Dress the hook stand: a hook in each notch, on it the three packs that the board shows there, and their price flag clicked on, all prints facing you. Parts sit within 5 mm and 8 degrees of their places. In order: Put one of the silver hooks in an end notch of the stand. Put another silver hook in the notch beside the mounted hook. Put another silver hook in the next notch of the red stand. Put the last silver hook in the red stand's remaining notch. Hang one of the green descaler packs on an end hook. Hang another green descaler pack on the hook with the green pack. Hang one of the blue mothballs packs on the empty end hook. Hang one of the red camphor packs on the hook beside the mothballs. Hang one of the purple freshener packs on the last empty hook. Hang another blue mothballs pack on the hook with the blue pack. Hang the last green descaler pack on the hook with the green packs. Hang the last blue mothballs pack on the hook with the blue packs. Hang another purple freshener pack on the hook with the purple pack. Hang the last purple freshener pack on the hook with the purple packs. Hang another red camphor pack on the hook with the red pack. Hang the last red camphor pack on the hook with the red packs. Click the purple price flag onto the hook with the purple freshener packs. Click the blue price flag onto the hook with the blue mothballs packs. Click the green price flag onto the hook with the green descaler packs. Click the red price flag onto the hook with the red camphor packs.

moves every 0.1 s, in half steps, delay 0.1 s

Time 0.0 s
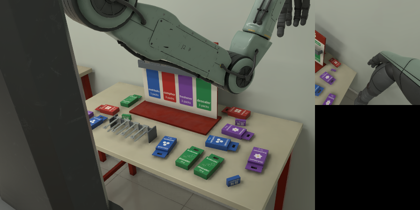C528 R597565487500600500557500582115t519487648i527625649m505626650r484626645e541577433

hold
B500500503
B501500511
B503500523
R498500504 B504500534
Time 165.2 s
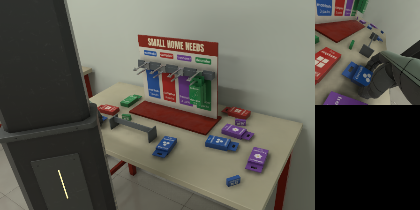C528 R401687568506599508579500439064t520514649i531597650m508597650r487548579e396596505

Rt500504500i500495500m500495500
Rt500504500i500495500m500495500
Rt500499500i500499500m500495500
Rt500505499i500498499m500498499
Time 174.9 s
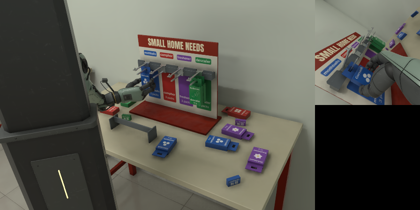C528 R472650597557489582582502443052t520519649i531590650m508590650r487552568e410593515

R501508502
hold
hold
hold
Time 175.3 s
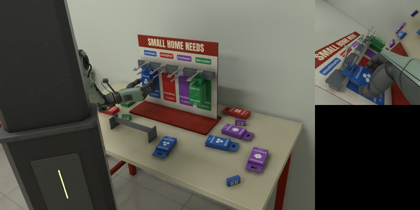C528 R473651598557489582582502443052t521519649i531590650m508590650r487552568e411591520

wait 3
Rt500516498
hold
Rt500509499i500496499m500496499
Rt500501500i500499500m500499500
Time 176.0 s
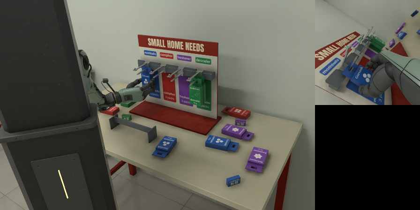C528 R473651598557489582582502443052t521519649i531590650m508590650r487552568e411591520

Rt500499500i500501500m500501500
hold
Rt500499500i500501500m500501500
Ri500501500m500501500
Rt500496500i500505500m500505500
Rt499494500i500509500m500508500r500498505
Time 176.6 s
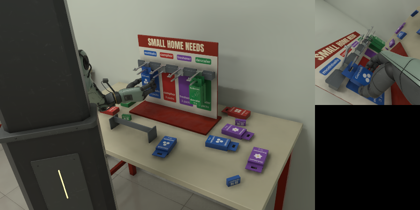C528 R473651598557489582582502443057t521516649i531592650m508592650r487552568e411591520

Rm500508500r500499506
Rt499498500r500499506
Rr500499506
Rr500498505
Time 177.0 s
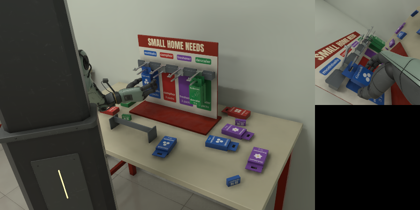C528 R473651598557489582582502443071t520511649i531601650m508601650r487550574e411591520

Rt500501500r500499504
hold
Rr500500501
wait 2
R496500495t500499500
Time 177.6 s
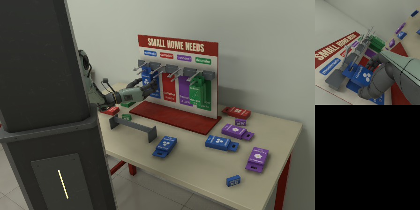C528 R473651598557489582582502443071t520511649i531601650m508601650r487549580e411591520

R492500489
R483500478
R476500468
R470502460
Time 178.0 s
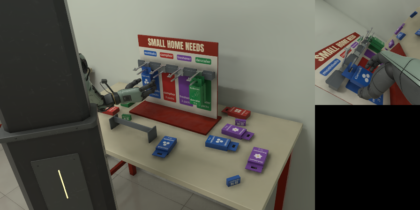C528 R471651595557490582582502443071t520511649i531601650m508601650r487549580e409594513

R469502458499498498500
R471504462497492500500
R473504468498486501500
R476504478497480500500
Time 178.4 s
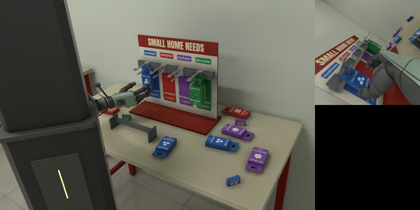C528 R464652587555491583583501445071t520511649i531601650m508601650r487549580e407599498

R480504490494474499500
R481506502493472500500
R482508509492470499500
R483508510489470498500
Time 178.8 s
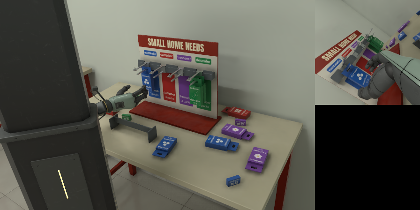C528 R458653585539495592592500461071t520511649i531601650m508601650r487549580e407601483

R480508507486472498500
R480506507486472498500
R479506508485472496500
R480506507482474496500
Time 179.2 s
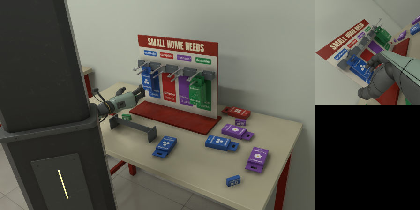C528 R453655587518504598598496482071t520511649i531601650m508601650r487549580e406601473

R482508509482474496500
R480508510481474494500
R480506510480476493500
R481506512480478493500
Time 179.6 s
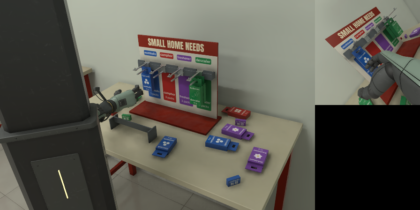C528 R448657589498517598600492503071t520511649i531601650m508601650r487549580e404601466

R481504514480478493500
R480504513478478491500
R478506511478480491500
R478506511478480491500
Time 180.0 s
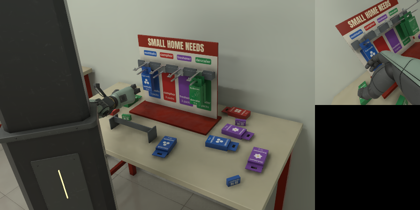C528 R443659592483533593597488522071t520511649i531601650m508601650r487549580e403600463

R478506511479480488500
R480506510478480487500
R482504509478480487500
R482504509479482488500
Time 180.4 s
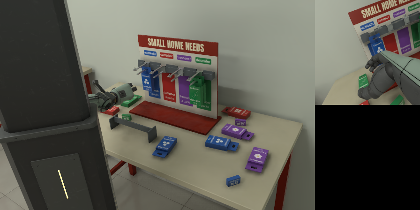C528 R437661594473550582591485539071t520511649i531601650m508601650r487549580e402600462

R480504510479482488500
R480504513478482487500
R480504513476482485500
R478504511476484485500
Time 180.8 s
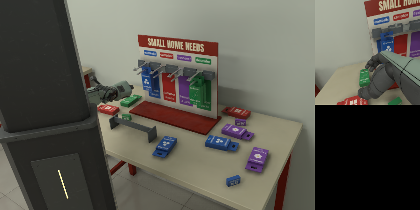C528 R433663596469566568583484554071t520511649i531601650m508601650r487549580e402600463

R480504513479484486500
R480504513479484486500
R477504512478484484500
R477504510477484482500
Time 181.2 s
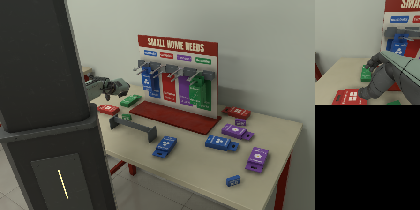C528 R429665598470580551574486566071t520511649i531601650m508601650r487549580e404601467

R477504510477486482500
R478506511478486484500
R478506511478486484500
R480506513477488482500
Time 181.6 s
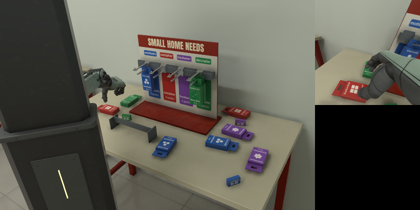C528 R424667599476591533564489576071t520511649i531601650m508601650r487549580e406601472

R480506513477488482500
R478506511477490482500
R480508510477490480500
R483510510478492481500
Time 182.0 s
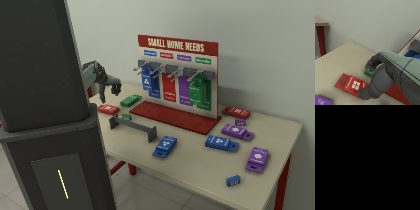C528 R420668601487598515556495583071t520511649i531601650m508601650r487549580e407601480

R484514509481494484500
R488522507487496490500
R491528502494496495500
R497518500
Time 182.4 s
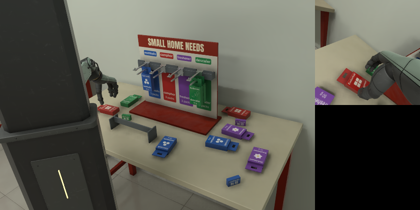C528 R417672602499600501552500586071t520511649i531601650m508601650r487549580e406600489

R500504500500500500500
hold
R500500500
hold
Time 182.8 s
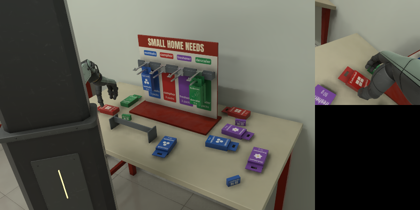C528 R417674602500600500551500586071t520511649i531601650m508601650r487549580e406600490

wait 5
R500504500
R499508498
R499510498
R500510500
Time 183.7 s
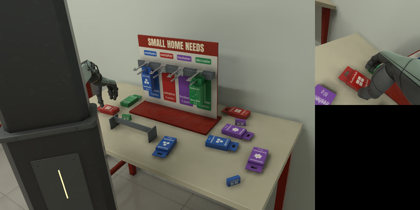C528 R417675602500600500551500586071t520511649i531601650m508601650r487549580e406600490

R501510502
R501510502
R500512500
R500512500
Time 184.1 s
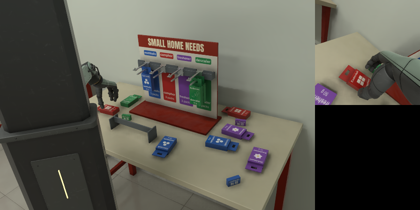C528 R417678602500600500551500586071t520511649i531601650m508601650r487549580e406600490

R500510500
R502510499
R502510499
R502510499
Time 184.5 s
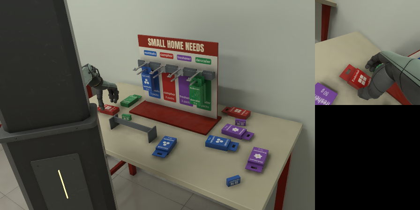C528 R417680602500600500551500586071t520511649i531601650m508601650r487549580e406600491

R500510500
R500512500
R499512498
R500512497
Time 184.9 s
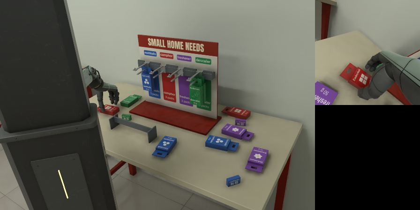C528 R417683602500600500551500586071t520511649i531601650m508601650r487549580e406600492

R500512500
R500510500
R500510500
R500510497
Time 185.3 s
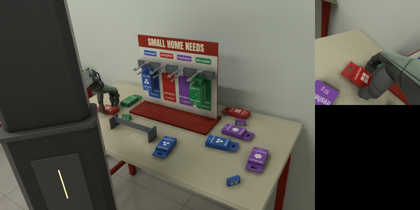C528 R417685602500600500551500586071t520511649i531601650m508601650r487549580e406600492

hold
hold
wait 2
Rt500502500i500498500m500497500
Rt500504500i500496500m500495500
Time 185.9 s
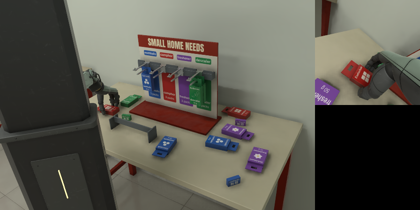C528 R417687601500600500551500586071t520511649i531601650m508601650r487549580e406600492

Ri500496500m500495500
Rt500504500i500495500m500495500
Rt500503500i500495500m500494500
Rt500504500i500495500m500494500
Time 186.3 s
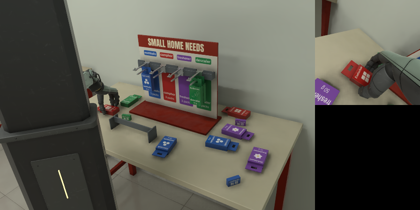C528 R417686601500600500551500586061t520515649i531595650m508595650r487549580e406600492

Rt499504500i500494500m500494500
Rt499499500i500494500m500499500
Rt500500499i499499499m500498499
Rt501507499i499498499m500496499r500500499
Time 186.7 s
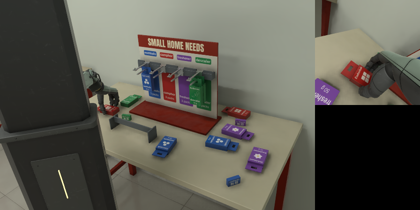C528 R417686601500600500551500586056t519515649i531590650m508590650r487549580e406600492

Rt501515498i499496499m500494498r500500496
Rt501518498i500493499m500492498
Rt501516498r500500496
R500500500t501516498i499491499m500491498r500500497
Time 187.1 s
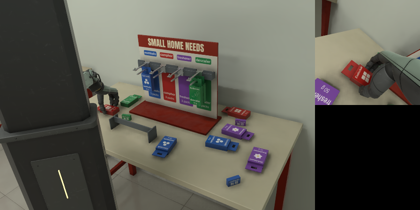C528 R417687601500600500551500586053t520518648i531590650m508589650r487549576e406600492

Rr500500497
Ri499492499r500501497
hold
Rr500501497
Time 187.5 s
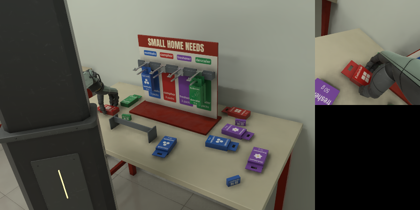C528 R417687601500600500551500586052t520518648i531589650m508589650r487549572e406600492

R500492500
R500476503t500516498r500501497
R501460502501500502500
R504444495502502503500
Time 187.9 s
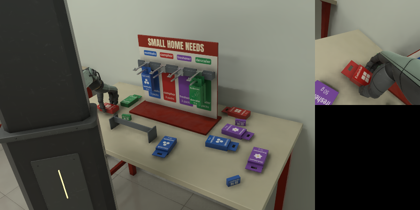C528 R417683602500600500551500586052t520518648i531589650m508589650r487551568e406600492

R508442491506504505500
R515454494510504510500
R523472490514506515500
R528484487518508517500
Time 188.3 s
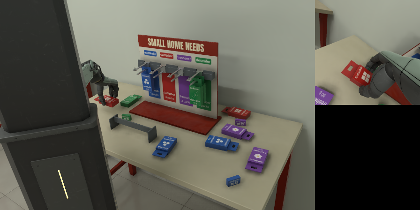C528 R419672601494600507554498584052t520518648i531589650m508589650r487551568e407601485

R530492483520510517500
R530496483522512516500
R530496483522514516500
R528496484522516516500
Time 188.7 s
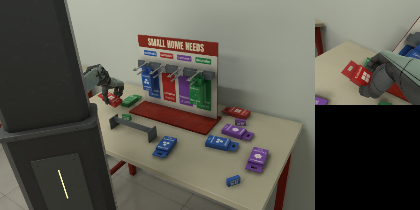C528 R425670598482596523561493579052t520518648i531589650m508589650r487551568e407601476

R528498484522516516500
R528498484522516516500
R528498484521516514500
R529498486521516514500
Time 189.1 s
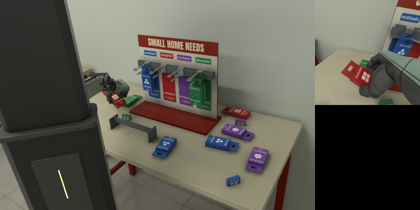C528 R431669595474587541571488569052t519518648i531589650m508589650r487551568e405601469

R530498487522518513500
R530498487521520512500
R529498486521520512500
R530498483521518512500
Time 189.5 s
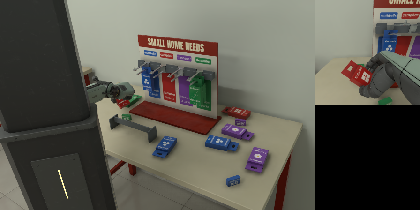C528 R438668593473576559581486556052t519518648i531589650m508589650r487551568e403600465

R528498481521520512500
R528498481520520510500
R531498482522520509500
R532496483522520509500
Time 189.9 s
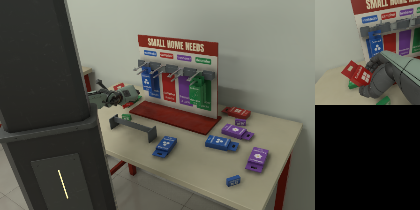C528 R444666590477563574590485541052t519518648i531589650m508589650r487551568e401600462

R530496483520520507500
R530496480520522507500
R530496480520524507500
R529496478519524506500
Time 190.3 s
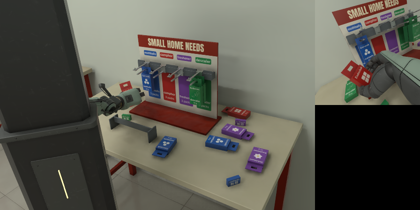C528 R451665586486549586596485524052t519518648i531589650m508589650r487551568e400600462

R526496478519524506500
R526494478519524506500
R526492475518524504500t502516498i500493499r500501499
R525490474520524503500
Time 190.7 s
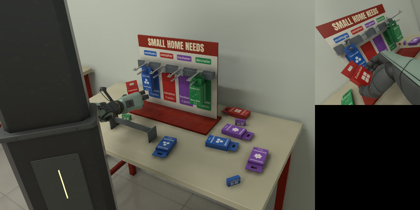C528 R458663581501535594599487504052t519518648i531589650m508589650r487551568e400600461

R524488472520524503500
R522486473518524501500
R525486474516526501500
R525484474517526502500
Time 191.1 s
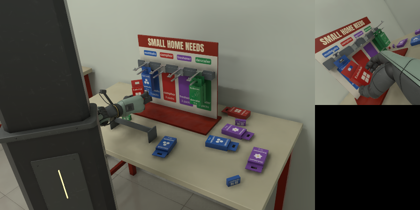C528 R464659575518521596598490484052t520518649i531589650m508589650r487552567e401600462

R523482470518526501500
R520482470517526500500
R520482470514526499500
R520482470514526499500
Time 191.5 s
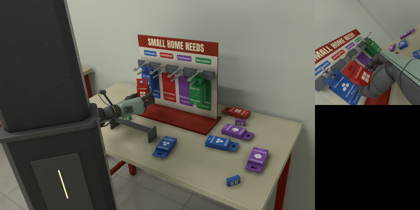C528 R470655568537509592593494463052t520518649i531589650m508589650r487552567e403600463

R518482471514526499500
R519484478513526500500
R518486491510522500500
R522490509506512501500
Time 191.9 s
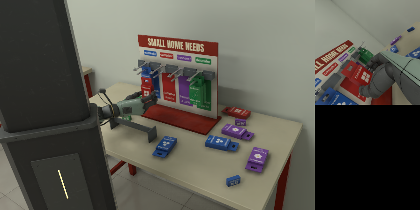C528 R475651561555501584584498445052t520518649i531589650m508589650r487552567e404601465

R519496518503506500500
R510498513
hold
hold
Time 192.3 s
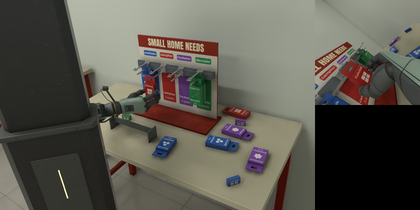C528 R478650564559499581581499441052t520518649i531589650m508589650r487552567e405601471

hold
R500500500
hold
hold
hold
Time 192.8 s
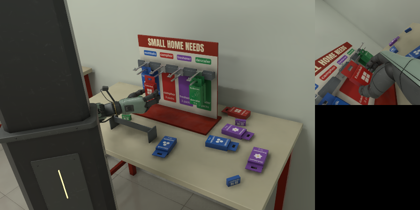C528 R478650563559499581581499441052t520518649i531589650m508589650r487552567e405601471

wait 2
R501500502
R505500504
R506500505
R506500505498498501500
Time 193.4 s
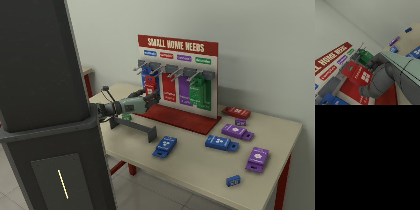C528 R479650564559499581581499441052t520518649i531589650m508589650r487552567e406601471

R508500507
R508500507
R506500508
R506502508
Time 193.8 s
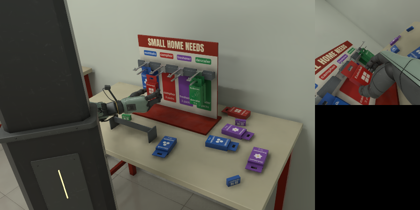C528 R480650565558500582582499442052t520518649i531589650m508589650r487552567e406601472

R507500510
R507498510
R506498508
R506500508
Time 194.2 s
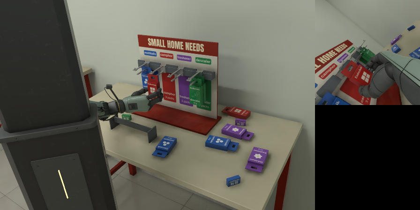C528 R482650567558500582582499442052t520518649i531589650m508589650r487552567e406601474

R506500508
R506500508
R506500508
R504500509
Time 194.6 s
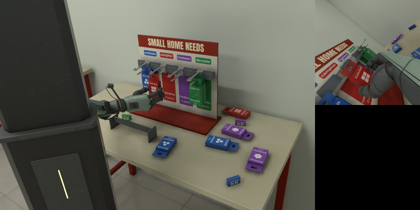C528 R483650569558500582582499442052t520518649i531589650m508589650r487552567e407601477

R504500509
R506500508
R506500508
R504500509
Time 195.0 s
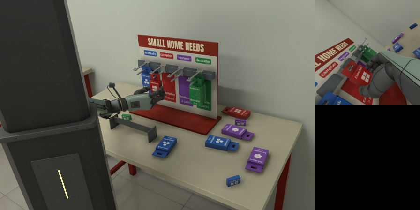C528 R485650571558500582582499442052t520518649i531589650m508589650r487552567e407601479

R504498509
R507498510
R507498510
R507500510
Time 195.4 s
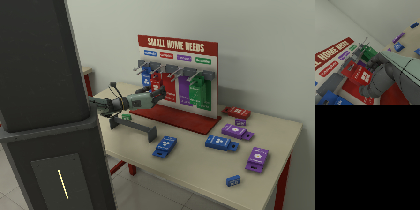C528 R486650573558500582582499442052t520518649i531589650m508589650r487552567e408601481

R506500508
R506500508
R506498508
R509498508
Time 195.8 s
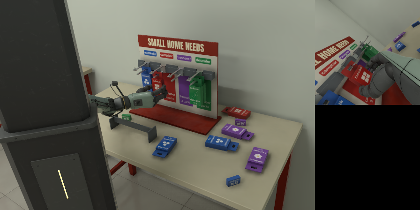C528 R487650575558500582582499442052t520518649i531589650m508589650r487552567e409601483

R509500508
R506500508
R504500509
R506500511
